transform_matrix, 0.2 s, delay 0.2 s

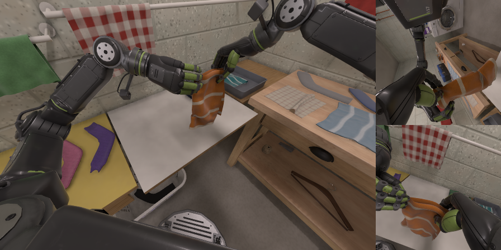R 515 0 290, -24 24 -94, 71 70 0, 0, tips 17 45 121, 20 61 125, 4 59 125, -13 55 122, -27 57 109. L 445 69 306, 66 -65 -38, 70 71 1, 0, tips 17 -44 122, 22 -59 126, 5 -59 125, -13 -53 121, -28 -55 110. Base. Head 12 48. Camera 100 17 509, 65 14 -74, 21 -98 0
right matrix: -0.661 0.711 -0.242 0.515 0.667 0.704 0.244 0.000 0.344 0.000 -0.939 0.290; gripper: 0.000; thumb: 0.017 0.045 0.121; index: 0.020 0.061 0.125; middle: 0.004 0.059 0.125; ring: -0.013 0.055 0.122; little: -0.027 0.057 0.109
left matrix: -0.264 0.701 0.663 0.445 0.267 0.713 -0.648 0.069 -0.927 0.006 -0.375 0.306; gripper: 0.000; thumb: 0.017 -0.044 0.122; index: 0.022 -0.059 0.126; middle: 0.005 -0.059 0.125; ring: -0.013 -0.053 0.121; little: -0.028 -0.055 0.110
base: 0.000 0.000 0.000
head: 0.208 0.838

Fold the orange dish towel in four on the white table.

right matrix: -0.661 0.710 -0.243 0.515 0.667 0.704 0.244 -0.001 0.344 -0.001 -0.939 0.331; thumb: 0.017 0.057 0.116; index: 0.020 0.050 0.121; middle: 0.005 0.052 0.122
left matrix: -0.264 0.701 0.663 0.444 0.267 0.714 -0.648 0.068 -0.927 0.006 -0.375 0.348; thumb: 0.017 -0.059 0.115; index: 0.021 -0.045 0.121; middle: 0.005 -0.054 0.122; little: -0.028 -0.056 0.110
